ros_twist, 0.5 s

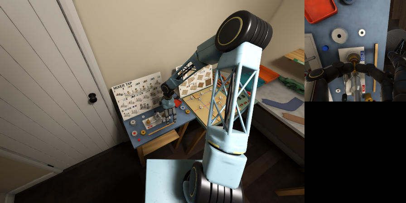R 590 98 71, -6 -1 -100, -93 -35 6, 2, tips 0 -15 157, 30 94 176, 0 10 159, -30 95 176. Base. Camera 16 204 906, 64 1 -77, 1 -100 0

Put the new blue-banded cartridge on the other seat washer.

twist: {linear: {x: -0.002, y: 0.000, z: 0.008}, angular: {x: 0.00, y: 0.00, z: 0.00}}
gripper: {position: 0.007}
thumb: {thumb_x: 0.000, thumb_y: -0.016, thumb_z: 0.006}
index: {index_x: 0.000, index_y: 0.004, index_z: -0.002}
middle: {middle_x: 0.000, middle_y: 0.023, middle_z: 0.009}
ring: {ring_x: 0.000, ring_y: 0.004, ring_z: -0.002}
cmd_vel: {linear: {x: 0.000, y: 0.000}, angular: {z: 0.000}}
